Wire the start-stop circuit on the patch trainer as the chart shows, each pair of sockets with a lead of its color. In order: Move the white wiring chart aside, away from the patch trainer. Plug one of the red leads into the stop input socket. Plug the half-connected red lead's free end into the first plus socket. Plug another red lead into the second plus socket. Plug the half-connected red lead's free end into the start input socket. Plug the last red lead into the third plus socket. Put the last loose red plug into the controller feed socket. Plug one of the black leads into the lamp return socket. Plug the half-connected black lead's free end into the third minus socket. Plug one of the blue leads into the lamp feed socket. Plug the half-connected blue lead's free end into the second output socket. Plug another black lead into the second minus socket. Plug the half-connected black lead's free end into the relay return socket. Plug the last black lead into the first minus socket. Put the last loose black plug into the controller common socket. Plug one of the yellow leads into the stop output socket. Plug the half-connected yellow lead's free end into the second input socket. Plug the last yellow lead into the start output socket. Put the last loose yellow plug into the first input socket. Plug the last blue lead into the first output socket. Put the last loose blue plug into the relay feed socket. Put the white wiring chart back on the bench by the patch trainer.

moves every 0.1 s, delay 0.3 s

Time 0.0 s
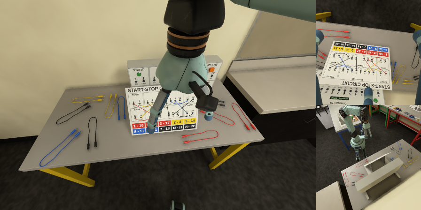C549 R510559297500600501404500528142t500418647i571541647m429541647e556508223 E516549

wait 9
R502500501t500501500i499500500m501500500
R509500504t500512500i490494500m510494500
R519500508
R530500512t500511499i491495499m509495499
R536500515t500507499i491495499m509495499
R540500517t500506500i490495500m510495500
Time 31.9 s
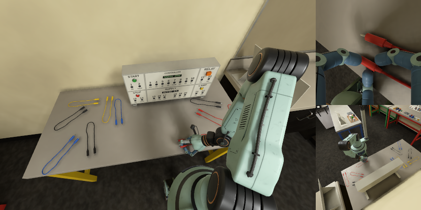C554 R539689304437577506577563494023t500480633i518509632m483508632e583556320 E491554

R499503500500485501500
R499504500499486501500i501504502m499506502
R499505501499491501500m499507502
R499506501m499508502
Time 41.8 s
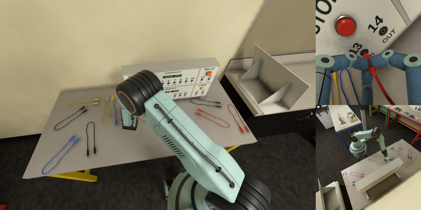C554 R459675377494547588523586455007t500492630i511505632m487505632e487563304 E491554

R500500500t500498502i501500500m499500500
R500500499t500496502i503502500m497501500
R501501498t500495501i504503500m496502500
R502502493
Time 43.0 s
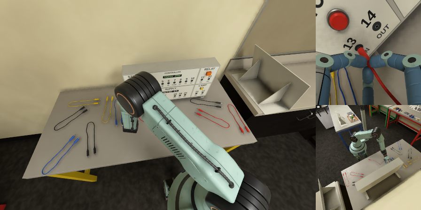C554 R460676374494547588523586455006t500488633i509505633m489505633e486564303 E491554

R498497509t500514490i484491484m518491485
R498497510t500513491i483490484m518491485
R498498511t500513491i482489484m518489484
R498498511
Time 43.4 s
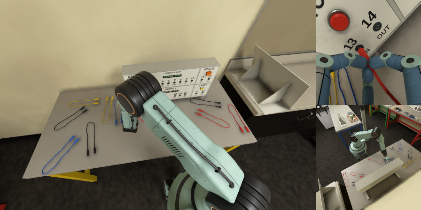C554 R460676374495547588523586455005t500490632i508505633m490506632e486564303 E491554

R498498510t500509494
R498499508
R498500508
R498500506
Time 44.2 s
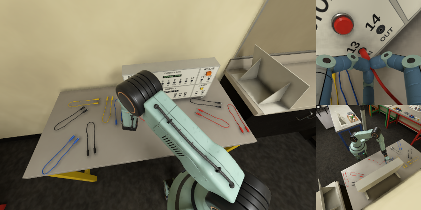C554 R459675376495547588523586455002t500494629i508505632m490506632e487564304 E491554

R499499502t500499499i493495493m507496493
R500500501t500489503i505502499m497502499
R500499500t500487503i509505500m493504500
R500498498t500488503i510506501m492506501
R500498496
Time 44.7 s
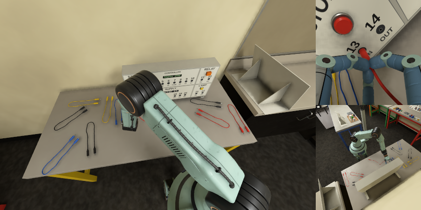C554 R460675376495547588523586455002t500493629i508505632m490505632e486564303 E491554

R500497494t500498501i503502501m497502501
R500495491
R500492488m500499500
R501490486500501500500i499500500
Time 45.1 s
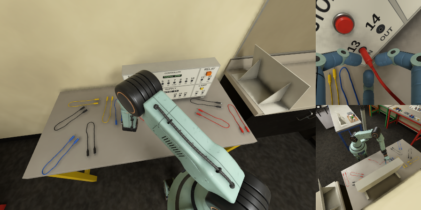C554 R460675374494547588523586455024t500480632i518510632m483510632e486563303 E491554

R502489484500505501500
R505490480499510503500m501500500
R511488474498518505500
R520486468498525506500
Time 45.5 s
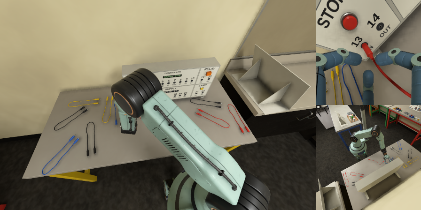C554 R460671369495547588522586455025t500480633i518510633m482510632e486559300 E491554

R528486465498531508500
R535488465497535509500
R540490468497536509500
R543491471497537509500
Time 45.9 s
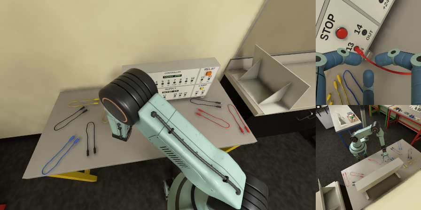C554 R467665357517549585501586450024t500480633i517510633m483510632e483554292 E491554

R545493475496538509500
R545495478496537509500
R547498480496537509500
R548500481497538510500
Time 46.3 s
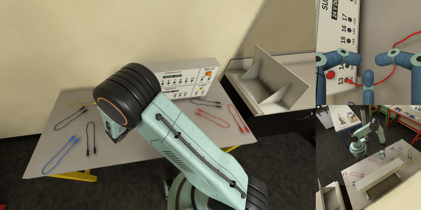C554 R485661343549557566463582456024t500480633i517510633m483510632e485547287 E491554

R548503482497537510500
R548507482496536509500
R548512482496537509500
R546516483497536509500
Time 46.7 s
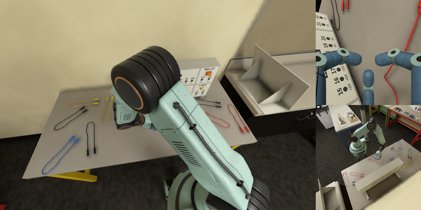C554 R505661333566568531434573481024t500480633i517510633m483510632e494541291 E491554

R541520485497533509500
R534523486497528508500
R523522490498521506500
R514519494499514504500
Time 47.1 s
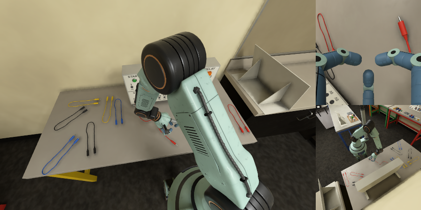C554 R525667324563578493424563516024t500480633i517510633m483510632e507538301 E491554

R507511497500507502500
R502503499
hold
R500500500500500500500
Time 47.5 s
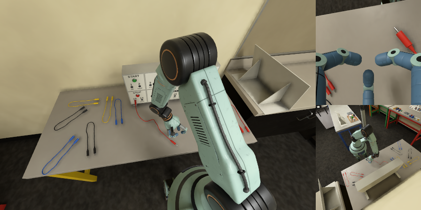C554 R534676320552582475426558536024t500480633i517510633m483510632e516542310 E491554

R498499500
R491494498501502500500
R481489496502505501500
R469491494502509501500
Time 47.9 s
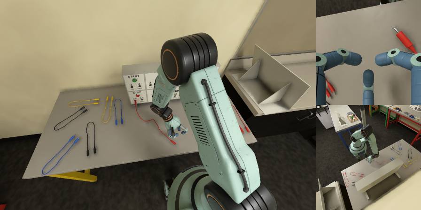C554 R534676320551582474427557537024t500480633i517510633m483510632e516542311 E491554

R462497492500512501500
R470506493498513500500
R483512494497512499500
R493510497
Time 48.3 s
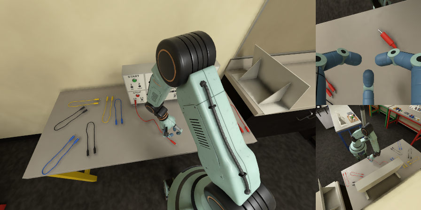C554 R524672318548583472430556545024t500480633i517510633m483510632e514540308 E491554

hold
hold
hold
R509510493
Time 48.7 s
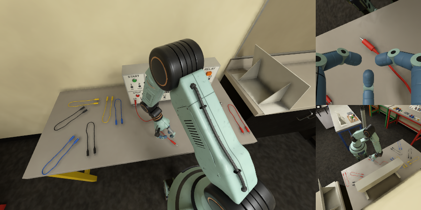C554 R517676315545582464437558552024t500480633i517510633m483510632e510545309 E491554

R517520486
R517522487
R511519491
R507517494
